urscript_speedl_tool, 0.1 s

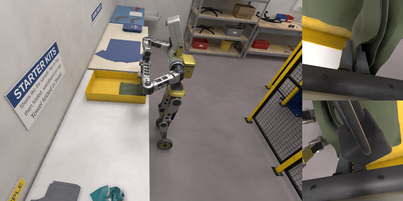R 19 946 1397, -14 97 -19, -99 -14 0, 4. L 12 999 1287, -14 99 3, 99 14 0, 4. Base. Camera 2010, 7 68 73, 99 -11 0

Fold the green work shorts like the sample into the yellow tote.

speedl(in_tool([-0.006, 0.003, 0.030, 0.12, -0.01, 0.02]), a=5) # right
rq_move(253) # right
speedl(in_tool([-0.003, 0.001, 0.030, -0.14, -0.01, -0.01]), a=5) # left
rq_move(244) # left
set_base([0.000, 0.000, 0.00])
